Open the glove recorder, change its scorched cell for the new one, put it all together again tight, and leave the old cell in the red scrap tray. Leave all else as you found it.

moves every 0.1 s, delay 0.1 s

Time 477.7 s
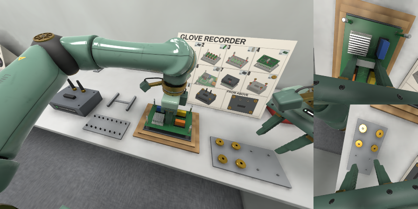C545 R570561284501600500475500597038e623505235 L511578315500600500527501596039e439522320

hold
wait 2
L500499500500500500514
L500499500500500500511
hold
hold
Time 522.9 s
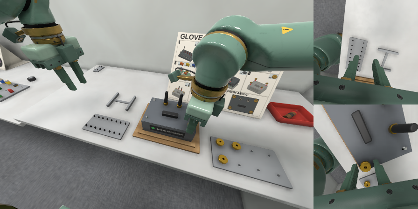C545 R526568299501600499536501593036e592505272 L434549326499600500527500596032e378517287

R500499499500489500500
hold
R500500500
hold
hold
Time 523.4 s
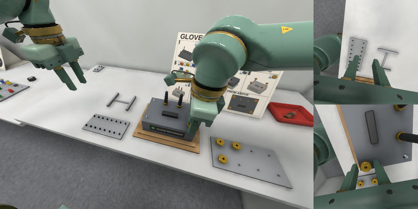C545 R526568299501600499527501596036e592504272 L434549326499600500527500596032e378517287

R501499499
hold
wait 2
R499500499500500500496
hold
R500499500500500500496
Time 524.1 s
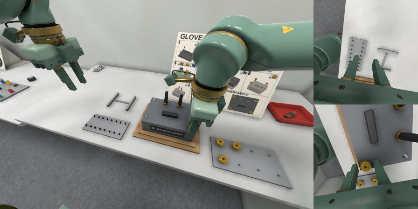C545 R526568299501600499527501596034e593504272 L434549326499600500527500596032e378517287

R500499500501500500496
R500500499501500500496
R500500499500500500496
R500499500500500500496
R500499500500500500496
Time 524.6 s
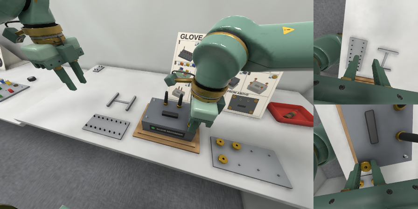C545 R526568299501600500527500596024e593505272 L434549326499600500527500596032e378517287

hold
R500499499500500500496
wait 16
R500499499500509500500
R500499499500525500500
R500499499500535500500
R500499499500538500500
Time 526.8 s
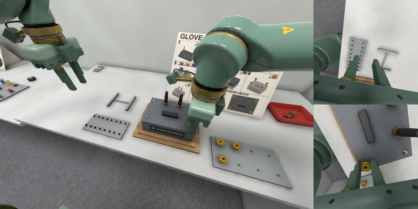C545 R526568299501600499550500587023e593505272 L434549326499600500527500596032e378517287

R500499499500539500500
R500499499500539500500
R500499499500539500500
R500499499500539500500
R500499500500539500500
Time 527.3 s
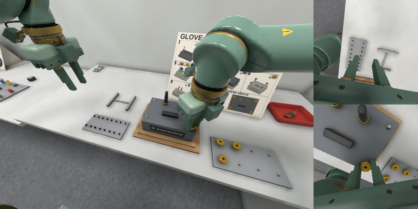C545 R526568299500600499593500537023e593507272 L434549326499600500527500596032e378517287

R500499500500539500500
R500499500501539500500
R500499499501538500500
R500499499500538500500
R500499499500539500500
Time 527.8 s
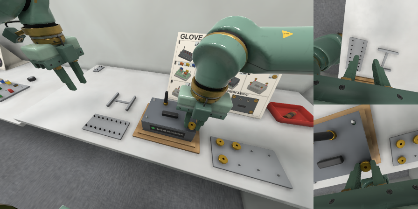C545 R526568299500600500590500457023e594509273 L434549326499600500527500596032e378517287

R500499499500539500500
R500499499500539500500
R500499499500539500500
R500499499500538500500
R500499499500538500500
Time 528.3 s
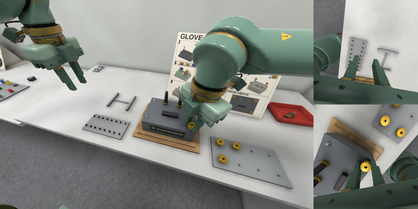C545 R526568299500600500543500410023e594511274 L434549326500600500527500596032e378517287

R500499499500539500500
R500499499500539500500
R500499499500530500500
R500499499500514500500
hold
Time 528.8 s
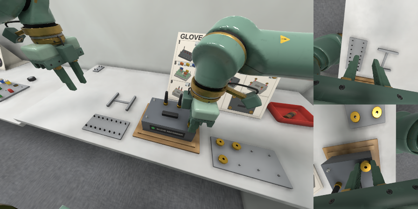C545 R526568299500600500474500404023e594514275 L434549326499600500527500596032e378517287

hold
R500499499500500500514
hold
hold
hold
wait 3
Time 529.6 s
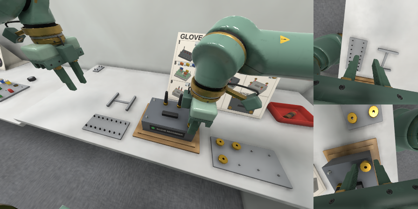C545 R526568299500600500473500404037e594514275 L434549326499600500527500596032e378517287

R500500500
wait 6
R500499499500493500500
R500499499500481500500
R500500499500472500500
R500500500500470500500
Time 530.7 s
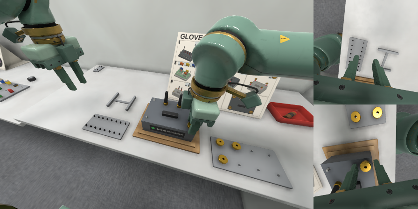C545 R526568299500600500486500401037e594513275 L434549326499600500527500596032e378517287

R500499500500470500500
R500499499500470500500
R500499499501470500500
R500499500501470500500
R500500500500470500500
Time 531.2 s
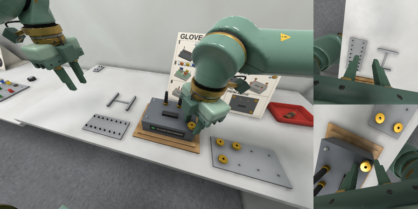C545 R526568299500600500543500410037e594511274 L434549326499600500527500596032e378517287

R500500499500470500500
R500499499500470500500
R501499499500470500500
R500499500500470500500
R500500500500470500500
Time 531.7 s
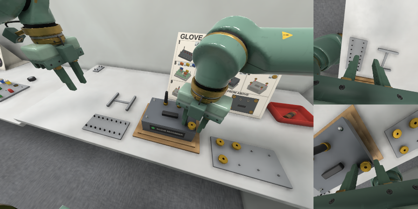C545 R526568299500600500589500454037e594509273 L434549326499600500527500596032e378517287

R500500499500470500500
R500499499500471500500
R500499500500471500500
R499499500500470500500
R499499499500470500500
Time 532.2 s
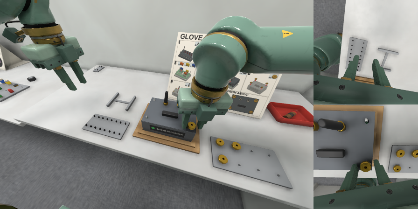C545 R526568299500600500600500503037e593508273 L434549326499600500527500596032e378517287

R500500499500470500500
R501500499500470500500
R500499499500470500500
R500499499500470500500
R500499500500470500500
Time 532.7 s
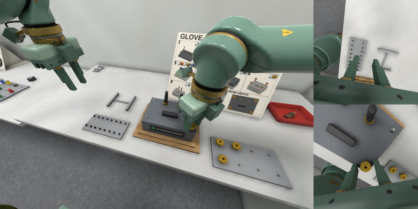C545 R526568299500600499581500558037e593507272 L434549326499600500527500596032e378517287

R500500500500470500500
R500500499500470500500
R500499499500470500500
R500499499500477500500
R500500499500489500500
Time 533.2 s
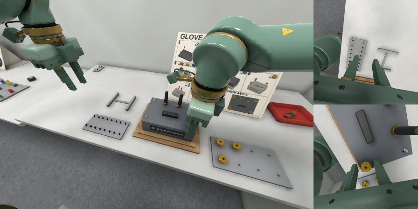C545 R526568299500600500536500593037e593505272 L434549326499600500527500596032e378517287

hold
R500499500
hold
hold
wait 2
R500500499500500500496
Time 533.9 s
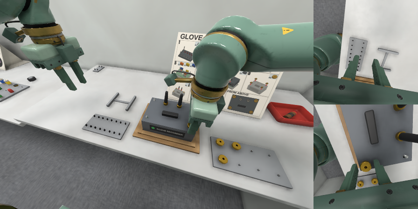C545 R526568299500600500527500596037e593505272 L434549326499600500527500596032e378517287

hold
R500499500500500500496
hold
R500500499500500500496
R500500499
